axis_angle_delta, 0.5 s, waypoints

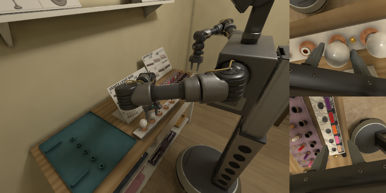R 373 -421 181, 0 0 -100, -100 4 0, 45. L 442 221 80, 0 0 -100, 50 86 0, 62. Base. Camera 65 755 722, 50 -63 -59, -81 -58 -7

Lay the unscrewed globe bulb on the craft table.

left position: 0.1 0.0 0.0; rotation: 0.00 0.00 -1.00 60.5
base: 0.0 0.0 0.0
